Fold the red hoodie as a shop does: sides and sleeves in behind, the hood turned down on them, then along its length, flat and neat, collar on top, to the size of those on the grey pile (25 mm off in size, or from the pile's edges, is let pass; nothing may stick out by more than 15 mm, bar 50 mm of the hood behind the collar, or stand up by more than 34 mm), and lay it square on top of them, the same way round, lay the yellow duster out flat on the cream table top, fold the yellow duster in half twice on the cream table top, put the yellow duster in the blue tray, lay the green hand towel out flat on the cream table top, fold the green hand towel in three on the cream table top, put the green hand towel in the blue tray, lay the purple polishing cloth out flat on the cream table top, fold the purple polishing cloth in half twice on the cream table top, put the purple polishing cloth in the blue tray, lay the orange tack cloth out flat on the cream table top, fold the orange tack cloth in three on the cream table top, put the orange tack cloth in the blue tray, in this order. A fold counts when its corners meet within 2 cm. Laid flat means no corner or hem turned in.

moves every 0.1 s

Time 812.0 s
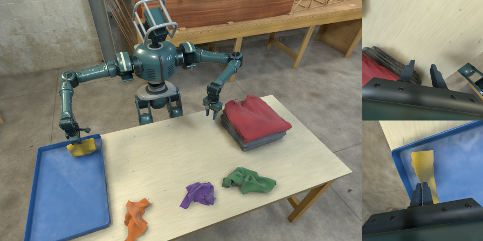C544 R349758464492597524530525408004e338684521 L548736498501600501425500566041e587673562

R504518487504500501500
R505518487504500501500
R505521486505499502500
R504522484506500502500e521513471
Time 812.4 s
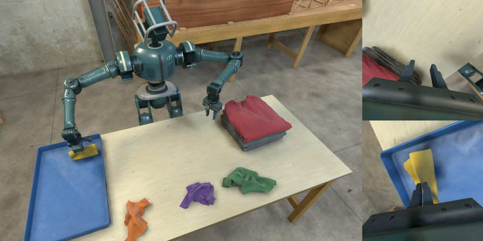C544 R351767458490595531530533410004e345688510 L548736498501600501425500566041e587672561

R504522484506500502500
R504520483506500503500
R505523485507500503500
R506523485507500502500
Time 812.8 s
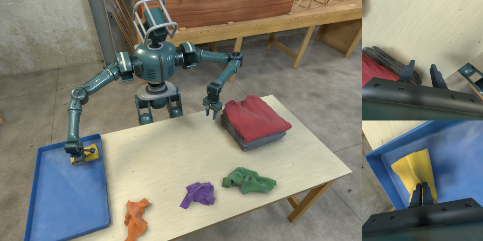C544 R353777451487590541528543414004e359696497 L548736498501600501425500566041e587673562

R504514491504500502500
R501505498501499501500
R499501500500499500490
R499501500500500500500
